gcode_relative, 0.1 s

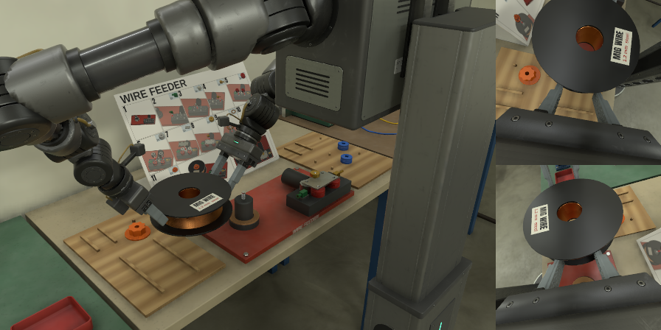R 374 115 160, 0 69 -72, 100 1 0, 56. L 370 317 161, 1 -55 -83, -100 -3 1, 56. Base. Camera -414 755 731, 65 -61 -46, -69 -73 -1

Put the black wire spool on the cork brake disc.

T1 G91 G1 X-1.0 Y-18.5 Z0.6 A0.0 B0.0 C0.0 S55.6
T2 G91 G1 X-1.6 Y-19.0 Z1.0 A0.0 B0.0 C0.0 S55.5
